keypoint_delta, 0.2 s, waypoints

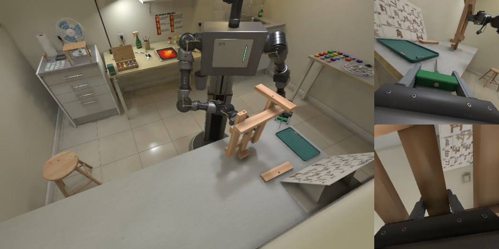R 344 724 633, 50 -1 -86, 86 0 50, 48. L 727 964 939, -53 5 -85, -85 1 53, 75. Base. Camera 975, -1 73 69, 100 2 0

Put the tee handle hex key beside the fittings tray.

R500504500508502505491502495 L500501500509501495492501506 B500500500
